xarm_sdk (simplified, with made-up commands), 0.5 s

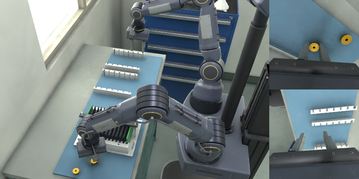R 452 -328 180, 0 0 -100, 100 -1 0, 50. L 505 291 23, 0 0 -100, 89 46 0, 26. Base. Camera 197 908 1058, 16 -72 -68, -98 -22 0
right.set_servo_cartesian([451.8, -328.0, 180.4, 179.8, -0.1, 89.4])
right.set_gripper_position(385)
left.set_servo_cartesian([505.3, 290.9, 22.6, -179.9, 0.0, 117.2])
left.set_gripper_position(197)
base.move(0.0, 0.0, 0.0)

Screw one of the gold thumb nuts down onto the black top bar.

right.set_servo_cartesian([451.9, -327.9, 180.4, 179.8, -0.1, 89.5])
left.set_servo_cartesian([505.0, 289.1, 60.6, -179.8, 0.0, 117.2])
left.set_gripper_position(5)
base.move(0.0, 0.1, 0.0)
